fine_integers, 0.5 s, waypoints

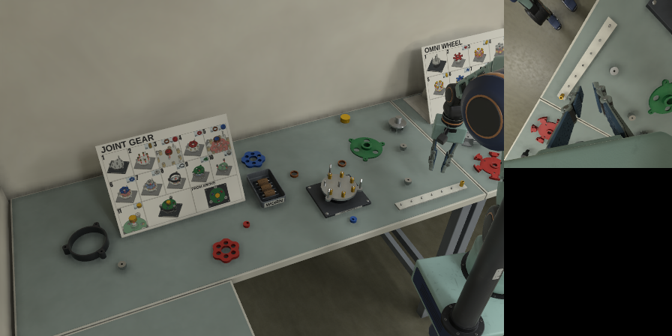R 533 -120 105, 1 0 -100, 47 88 0, 25. Base. Camera -590 662 1224, 73 -11 -67, -16 -99 -2
53336,-11963,10484,7533,30401,35,2515,0,0,0

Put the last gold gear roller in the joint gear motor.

51610,-21646,6791,7547,30399,-39,2514,1,0,0
